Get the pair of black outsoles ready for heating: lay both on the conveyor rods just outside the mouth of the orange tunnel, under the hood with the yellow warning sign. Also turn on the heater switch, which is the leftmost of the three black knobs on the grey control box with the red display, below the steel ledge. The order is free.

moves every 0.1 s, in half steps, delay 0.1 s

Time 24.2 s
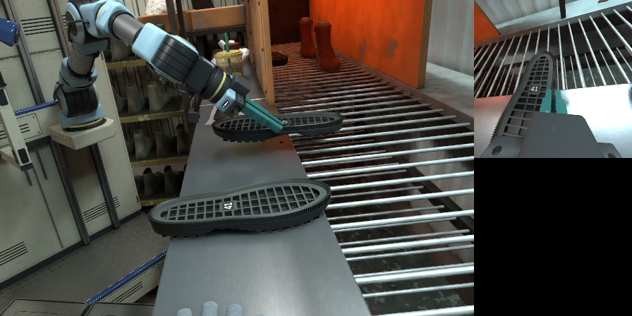C523 R519568435573566515493529405006e413505490

R582500556500524500500e548494557
R583502558501522499500e552502558
R583502558500522500500e554508557
R583500558500524500500e554512560
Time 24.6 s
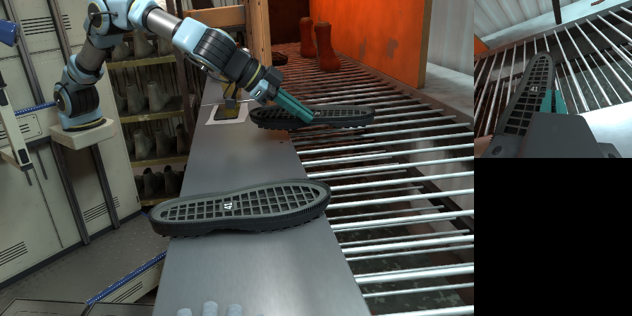C523 R538568447575566502476530407006e423503502

R585498562501524499500
R585500562501524499500
R583502558500524500500
R582502556500522500500
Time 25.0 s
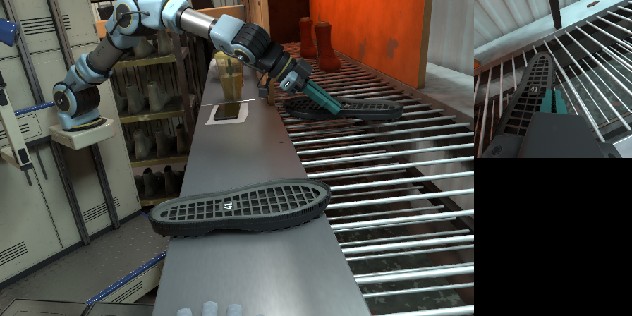C523 R556569460574567489460530413006e436508515

R578506555501520499500
R569516552500520497500
R549530539499514499500
R527540523
